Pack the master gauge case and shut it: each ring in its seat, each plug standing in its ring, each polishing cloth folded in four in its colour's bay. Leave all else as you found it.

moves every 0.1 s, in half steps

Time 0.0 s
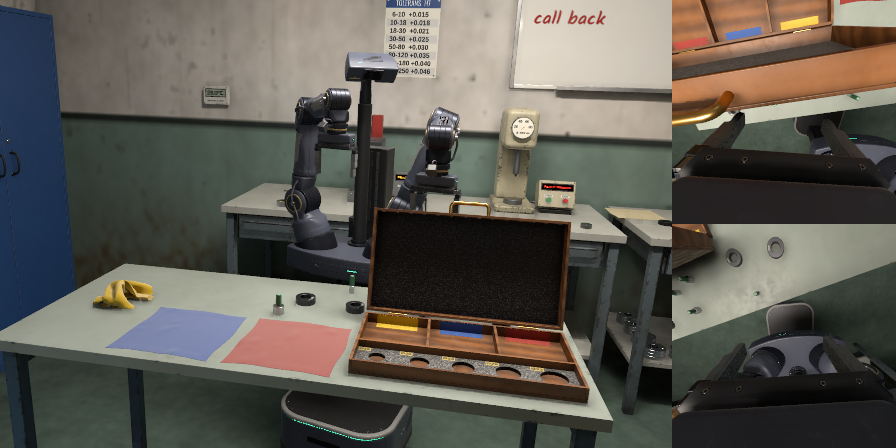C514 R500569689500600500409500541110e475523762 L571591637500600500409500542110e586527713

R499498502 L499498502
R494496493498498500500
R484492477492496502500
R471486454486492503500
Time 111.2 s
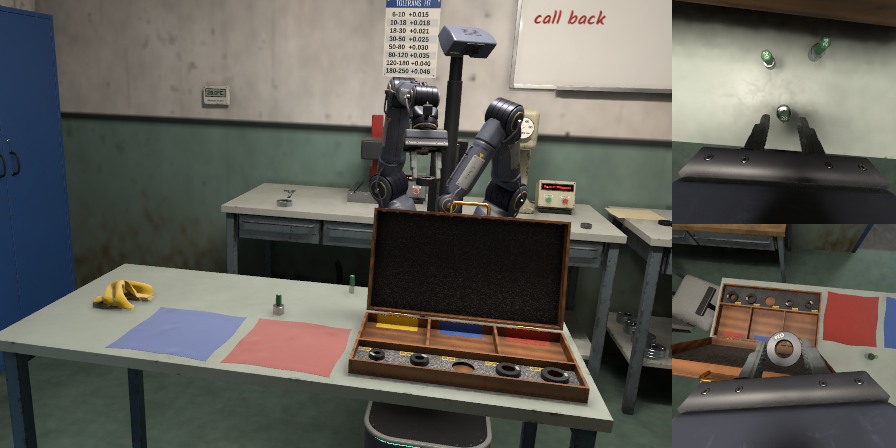C514 R558557605501586449400500498048e552503713 L582643646497598479401501517040e623518671

L503534493
L501534496
L499526496
L500518498
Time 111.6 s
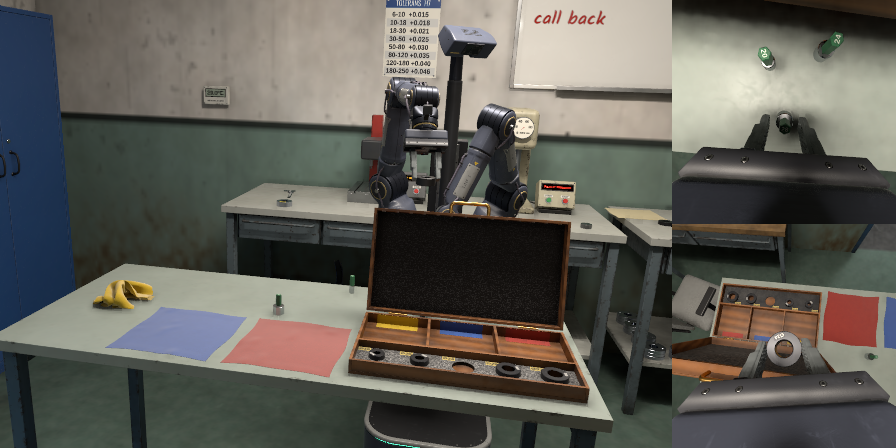C514 R558557605501586449400500498048e552503713 L582650645497598480401500516040e617522669

R500496502 L502508500
hold
L500500502
L500500502500500500460
hold
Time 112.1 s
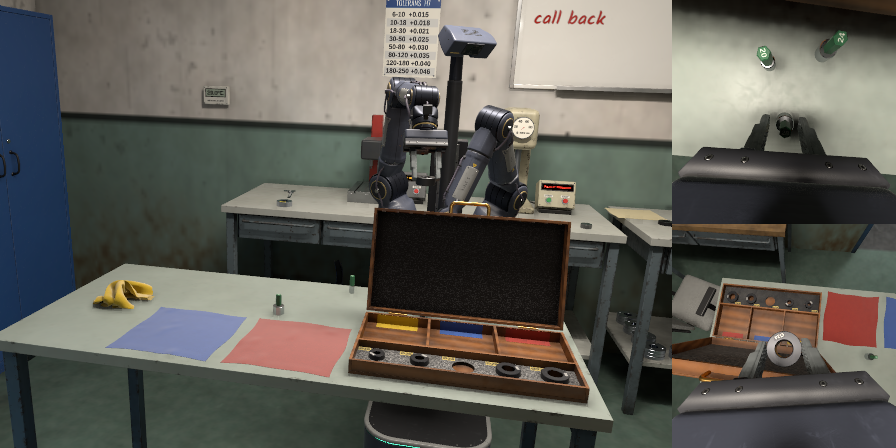C514 R558556605501586449400500498048e552503713 L583651645497598479401500516040e616523668

hold
hold
hold
hold
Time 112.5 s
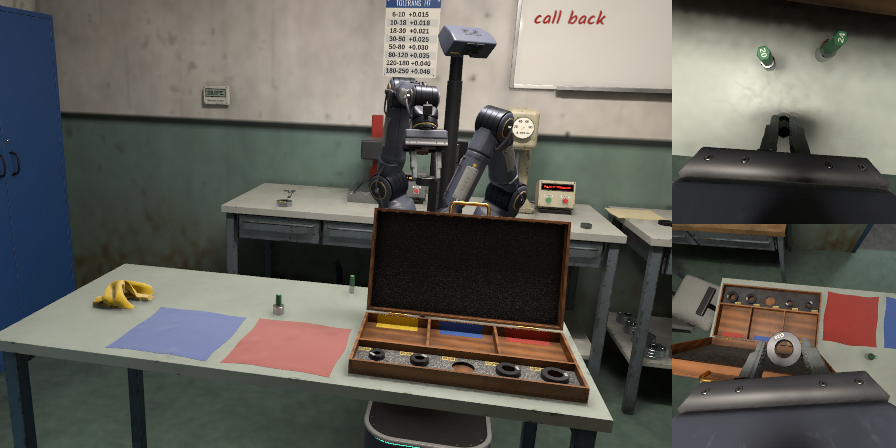C514 R558556605501586449400500498048e552503713 L583651645497598479401500516014e616523668

hold
hold
L500484502e516494498
L499468502e531486501
L500448502e545476506
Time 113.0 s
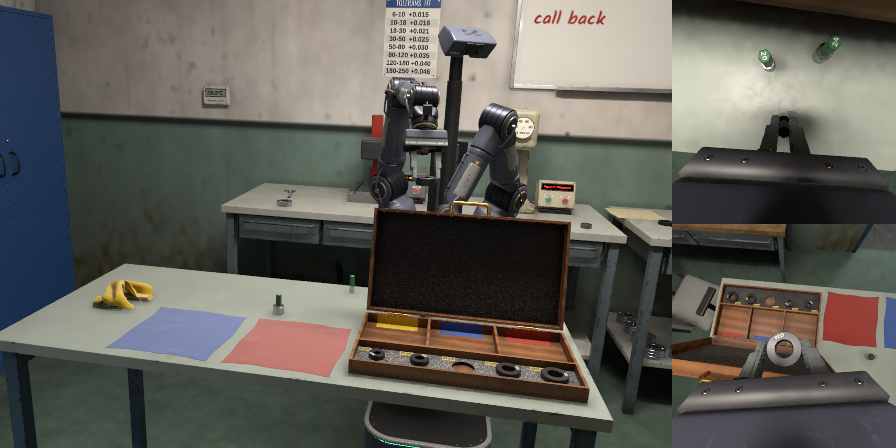C514 R558556605501586449400500498048e552503713 L582647645497598479401500516014e619521669

L500434502e552470512
L507428503e557468517
L513426503e563470522
L525428502e568470525
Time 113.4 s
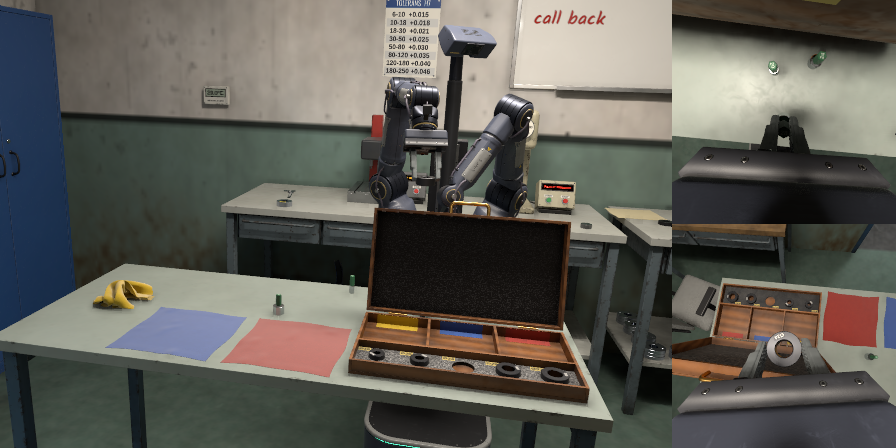C514 R558556605501586449400500498048e552503713 L584633645497598479401500516014e631515672

L535430500e568472529
L547434499e574472534
L557436499e577476539
L567436497e580478545
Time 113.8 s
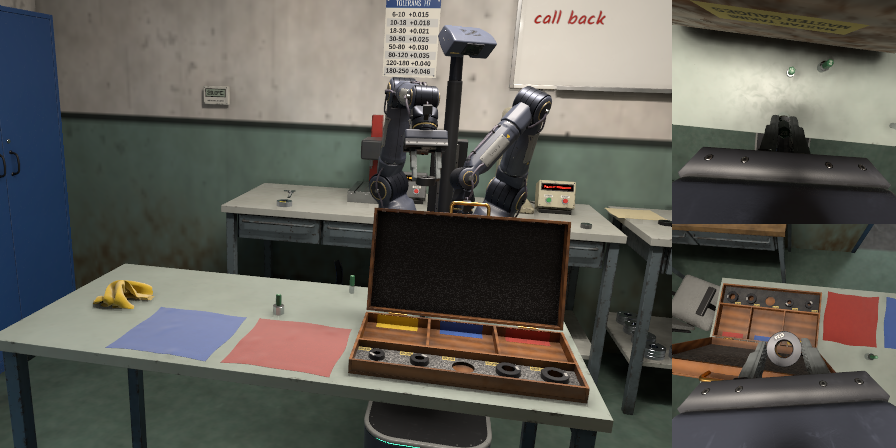C514 R558556605501586449400500498048e552503713 L594619644497598479401500516014e646509680

L570434494
L570434494
L570432494
L572430491
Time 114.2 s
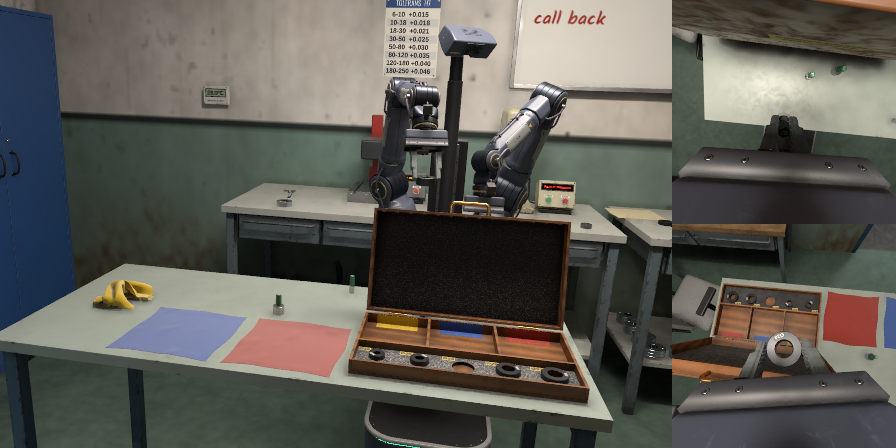C514 R558556605501586449400500498048e552503713 L609605643497598479401500516014e662505692

L570428490
L565426489
L561422488
L554418485
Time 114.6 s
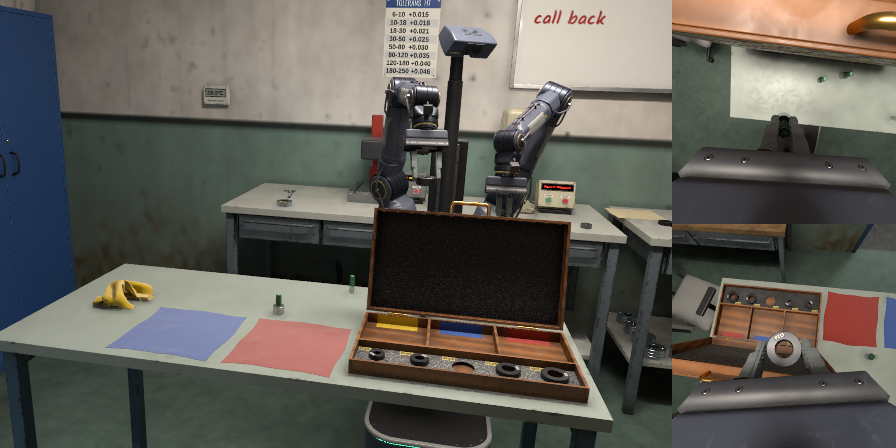C514 R558556605501586449400500498048e552503713 L623590640497598479401500516014e672504706

L547416483500502498500
L545414481
L542418480
L544416479500502500500
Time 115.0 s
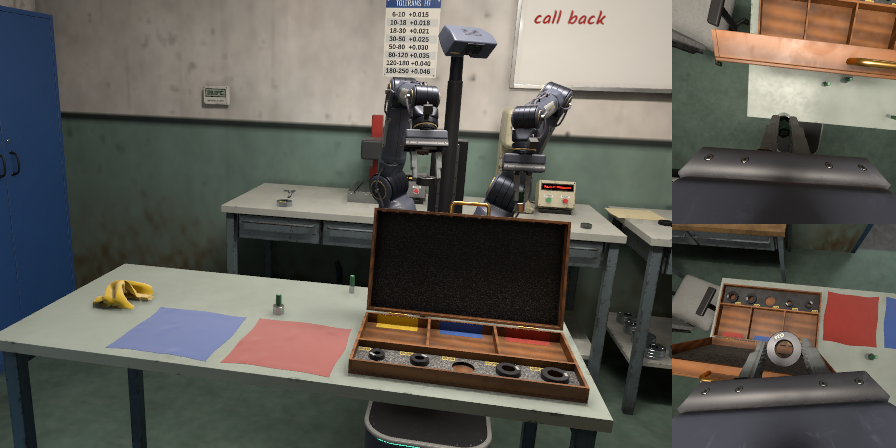C514 R558556605501586449400500498048e552503713 L632573636497598480402501518014e675504713

L544414479
L542414478
L538414479
L533430482498502500500
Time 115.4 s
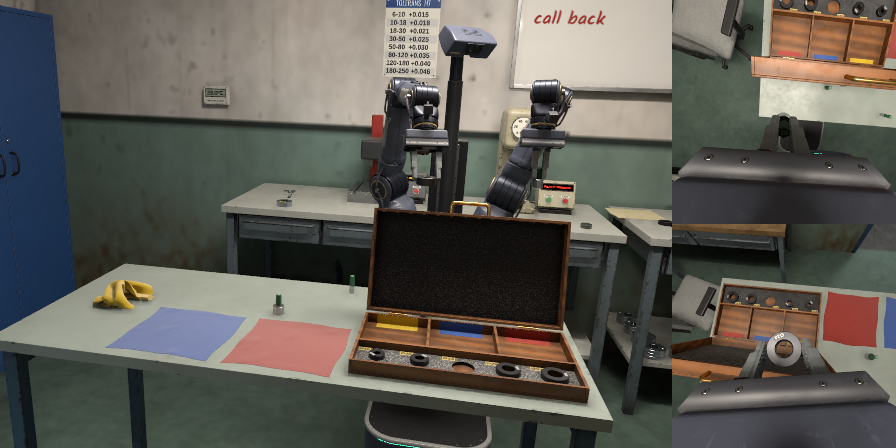C514 R558556605501586449400500498048e552503713 L641555631496598480402500519014e675504714

L524450488
L512474497
L502490501500500498500
L499498502
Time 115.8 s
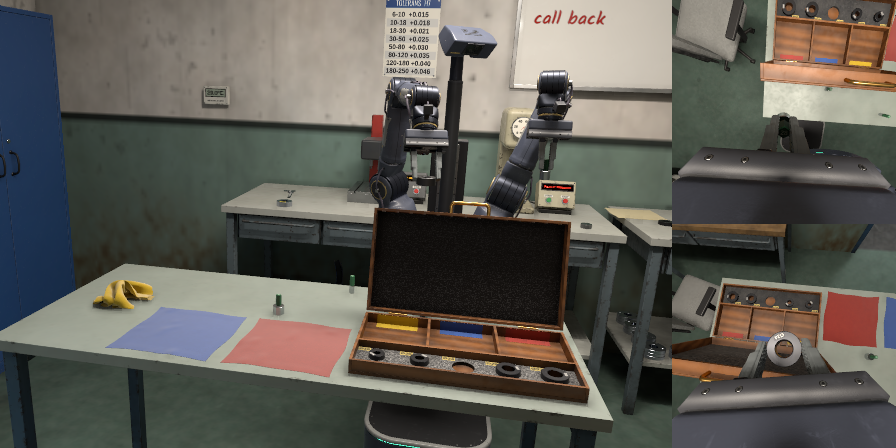C514 R558556605501586449400500498048e552503713 L643551630496598479402501519014e675504713

hold
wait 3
L497498505
hold
hold
